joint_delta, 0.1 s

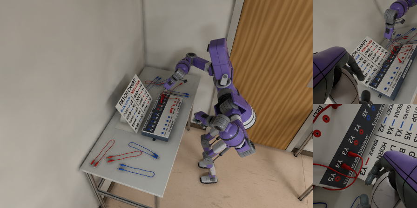R joints 105 53 -77 127 53 -99 4, 471 -227 191, 18 -70 -69, 66 61 -45, 11, tips 17 29 106, 18 65 108, 6 44 74, -10 40 66. L joints 148 103 -73 106 134 -97 -27, 286 381 419, 16 -21 -96, -59 76 -27, 11, tips 17 -28 107, 17 -66 108, 7 -44 74, -10 -40 66. Torso joints 445. Base. Camera 499 1285 1466, 3 -71 -70, -100 -4 -1

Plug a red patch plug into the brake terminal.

R494599565463710569346500t500500501i500501500m500500501r500500500 L500500501501500500501500t499499500i500500500m500500500r500499500 B500500500
